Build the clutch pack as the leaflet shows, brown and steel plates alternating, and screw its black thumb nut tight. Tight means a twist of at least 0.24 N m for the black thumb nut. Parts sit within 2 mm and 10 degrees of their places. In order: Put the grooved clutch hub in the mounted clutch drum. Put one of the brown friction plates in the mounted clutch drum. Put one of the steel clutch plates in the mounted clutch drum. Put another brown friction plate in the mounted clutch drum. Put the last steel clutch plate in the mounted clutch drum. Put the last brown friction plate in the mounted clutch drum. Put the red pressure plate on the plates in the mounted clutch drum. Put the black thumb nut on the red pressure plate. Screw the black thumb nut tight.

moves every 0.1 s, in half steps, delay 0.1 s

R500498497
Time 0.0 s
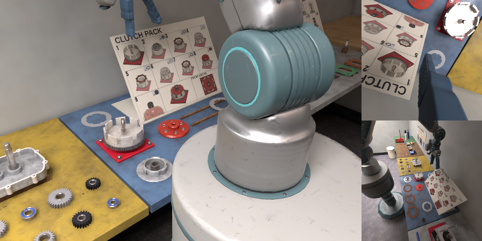C532 R465572488500600500431500427090e506463414

B498497500
B492488500
B484476500
B476464500
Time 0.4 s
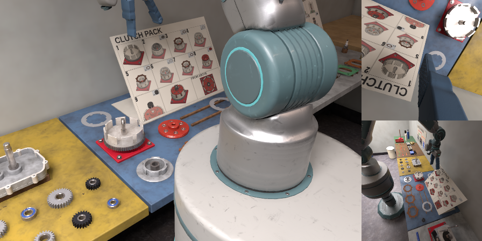C532 R467572488501600500431500427090e508463414

B470455500
B466448500
B464445500
B464446500
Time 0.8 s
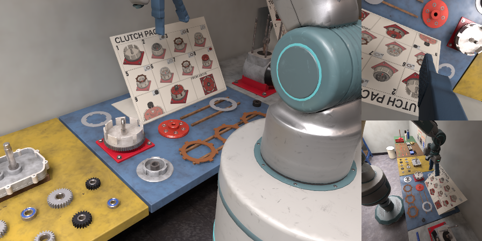C532 R489572493500600500431500427090e528463419

B467450500
B472457500
B478466500
B486478500
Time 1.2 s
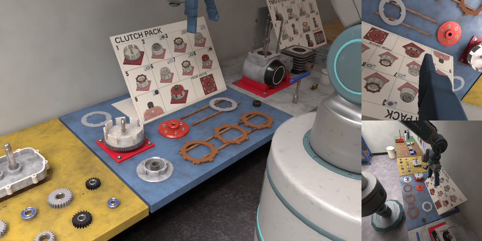C532 R514572499500600499431499427090e554463425

hold
R498496496
hold
hold
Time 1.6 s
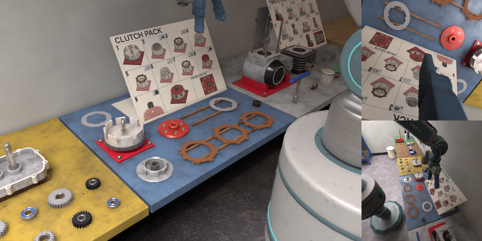C532 R515572500500600500431500427090e557463426

hold
hold
hold
hold
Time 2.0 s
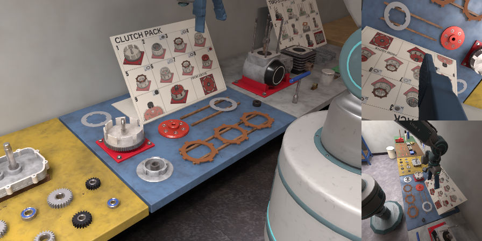C532 R516572500500600500431500427090e557463426

R500500497
R500508497e497514503
R501520496e497526503
R501532496e497538503
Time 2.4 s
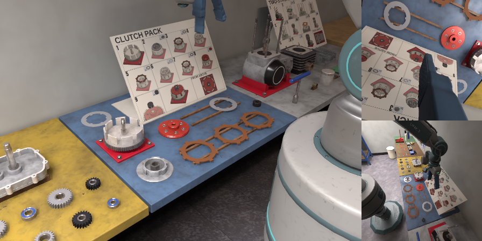C532 R516573500500600500431500427090e557464426

R501540498e497544503
R501550498e496550507
R500550497e495550506
R500544497e496548505
